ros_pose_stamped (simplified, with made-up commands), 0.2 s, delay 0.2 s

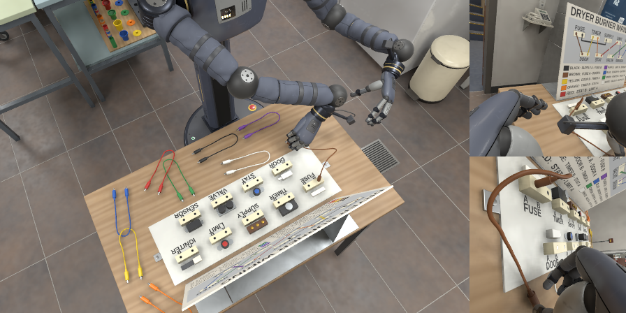R 483 13 29, -41 -33 -85, 62 -78 1, 12, tips 15 28 124, 15 66 125, 6 43 74, -10 40 66, -21 39 60. L 539 236 140, -15 -79 -59, -96 25 -9, 96, tips 15 12 123, 21 -106 124, 4 -106 125, -13 -107 122, -28 -104 102. Camera 941 -442 1131, -42 20 -89, 51 86 -4
right_pose: {position: {x: 0.4833, y: 0.0126, z: 0.0291}, orientation: {x: 0.908, y: 0.317, z: -0.258, w: 0.094}}
right_gripper: {position: 0.0116}
right_thumb: {thumb_x: 0.0153, thumb_y: 0.0279, thumb_z: 0.1245}
right_index: {index_x: 0.0151, index_y: 0.0655, index_z: 0.1253}
right_middle: {middle_x: 0.0063, middle_y: 0.0435, middle_z: 0.0739}
right_ring: {ring_x: -0.0096, ring_y: 0.0405, ring_z: 0.0661}
right_little: {little_x: -0.0213, little_y: 0.0391, little_z: 0.0595}
left_pose: {position: {x: 0.5391, y: 0.2356, z: 0.1396}, orientation: {x: 0.529, y: -0.718, z: 0.307, w: 0.333}}
left_gripper: {position: 0.0960}
left_thumb: {thumb_x: 0.0150, thumb_y: 0.0120, thumb_z: 0.1231}
left_index: {index_x: 0.0211, index_y: -0.1057, index_z: 0.1242}
left_middle: {middle_x: 0.0040, middle_y: -0.1062, middle_z: 0.1253}
left_ring: {ring_x: -0.0125, ring_y: -0.1069, ring_z: 0.1215}
left_little: {little_x: -0.0281, little_y: -0.1044, little_z: 0.1022}

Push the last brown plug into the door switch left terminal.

right_pose: {position: {x: 0.4829, y: 0.0134, z: 0.0127}, orientation: {x: 0.908, y: 0.317, z: -0.258, w: 0.094}}
right_gripper: {position: 0.0114}
right_thumb: {thumb_x: 0.0154, thumb_y: 0.0277, thumb_z: 0.1245}
right_index: {index_x: 0.0155, index_y: 0.0648, index_z: 0.1252}
right_middle: {middle_x: 0.0062, middle_y: 0.0436, middle_z: 0.0736}
right_ring: {ring_x: -0.0096, ring_y: 0.0406, ring_z: 0.0658}
right_little: {little_x: -0.0212, little_y: 0.0391, little_z: 0.0590}
left_pose: {position: {x: 0.5389, y: 0.2359, z: 0.1396}, orientation: {x: 0.529, y: -0.718, z: 0.307, w: 0.333}}
